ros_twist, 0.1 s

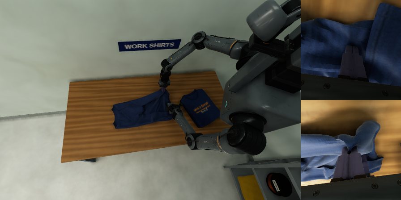R 439 -199 138, -12 17 -98, -81 -58 0, 4. L 336 -101 17, 25 -35 -90, -53 73 -43, 0. Base. Camera 392 502 1271, 9 -44 -89, -93 -36 8

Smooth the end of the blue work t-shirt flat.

right_twist: {linear: {x: -0.005, y: -0.001, z: 0.004}, angular: {x: 0.00, y: 0.00, z: 0.00}}
right_gripper: {position: 0.003}
left_twist: {linear: {x: 0.000, y: 0.000, z: 0.000}, angular: {x: 0.00, y: 0.00, z: 0.00}}
left_gripper: {position: 0.005}
cmd_vel: {linear: {x: 0.000, y: 0.000}, angular: {z: 0.00}}
